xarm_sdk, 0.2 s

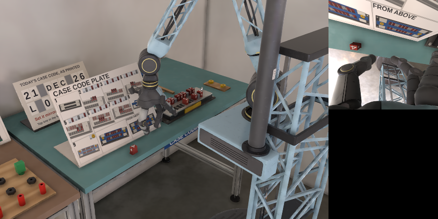R 376 289 80, 0 -1 -100, 26 -97 1, 39, tips 0 -32 176, 30 125 157, 0 30 178, -30 125 157. Base. Camera -608 1047 830, 67 -56 -48, -64 -77 0
arm.set_servo_cartesian([376.2, 289.3, 80.2, 179.5, 0.1, 14.9])
arm.set_gripper_position(220)
arm.move_thumb(0.0, -32.3, 175.8)
arm.move_index(30.3, 124.7, 156.8)
arm.move_middle(0.0, 30.4, 178.2)
arm.move_ring(-30.3, 124.5, 157.2)
base.move(0.0, 0.0, 0.0)

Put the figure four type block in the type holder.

arm.set_servo_cartesian([369.9, 345.1, 73.0, 180.0, -0.1, 10.9])
arm.move_thumb(0.0, -32.4, 175.7)
arm.move_index(30.3, 124.2, 156.7)
arm.move_middle(0.0, 30.5, 178.1)
arm.move_ring(-30.3, 123.8, 157.5)
base.move(0.1, -0.1, 0.0)
